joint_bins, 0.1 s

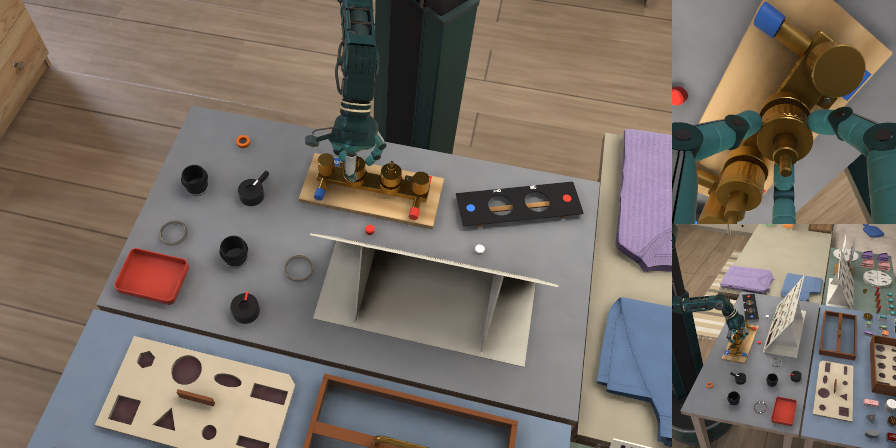R joints -54 -18 114 -10 -57 -165, 247 202 79, 0 0 -100, -75 -66 0, 44, tips 0 -30 153, 27 15 152, -27 15 152. Torso joints 838. Base. Camera 807 928 1321, -30 -43 -85, -79 61 -3

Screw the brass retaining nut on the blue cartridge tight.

128 128 128 128 128 128 67 128 128 128 131 129 128 129 127 128 128 128 128 128
